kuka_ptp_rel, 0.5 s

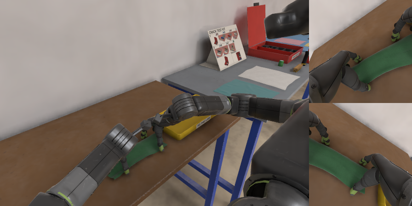R joints 75 21 -71 108 35 -89 77, 522 8 818, 2 16 -99, 100 2 2, 88, tips 15 -5 124, 23 97 126, 6 99 125, -10 41 66, -22 39 60. L joints 92 54 -90 119 -131 66 -103, 519 171 817, 2 -15 -99, -100 -2 -2, 85, tips 15 2 125, 23 -97 127, 7 -99 126, -10 -40 66, -22 -39 59. Torso joints 182. Base. Camera 46 420 1353, 65 -58 -50, -67 -75 0

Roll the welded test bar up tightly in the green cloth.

R: PTP_REL {A1 0.63, A2 -0.49, A3 0.91, A4 -2.20, A5 1.36, A6 0.50, A7 -1.60}
R: GRIP(68.9)
R: SET_thumb({thumb_x 0.2, thumb_y -2.6, thumb_z 0.4})
R: SET_index({index_x -0.2, index_y -12.8, index_z 0.1})
R: SET_middle({middle_x -0.1, middle_y -13.5, middle_z 0.1})
L: PTP_REL {A1 0.48, A2 -0.87, A3 0.52, A4 -2.38, A5 2.07, A6 -0.41, A7 -2.01}
L: GRIP(50.4)
L: SET_thumb({thumb_x 0.2, thumb_y -11.4, thumb_z 0.1})
L: SET_index({index_x -0.1, index_y 15.1, index_z 0.1})
L: SET_middle({middle_x 0.0, middle_y 14.3, middle_z -0.1})
